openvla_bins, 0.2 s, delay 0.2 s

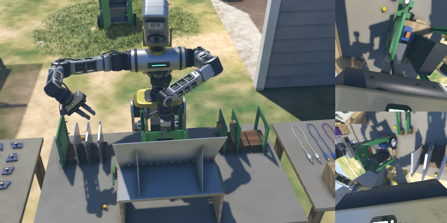R -354 15 1640, 64 54 55, -75 60 28, 24. L -14 108 1694, 0 80 61, -9 -60 79, 6. Base. Camera 1334, 0 -80 -61

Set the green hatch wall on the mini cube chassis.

128 128 128 128 128 128 56 128 129 129 128 128 128 0 128 128 128
